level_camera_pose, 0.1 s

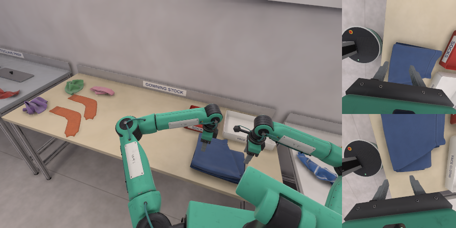R 420 686 566, 1 100 5, 31 -5 95, 60. L 221 686 631, 2 100 6, 31 -6 95, 60. Base. Camera 901, 4 62 78, 100 -7 0
R605671392501600505531495595060 L555672408502600506531494595060 B500500500

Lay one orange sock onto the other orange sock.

R605672391 B500508499
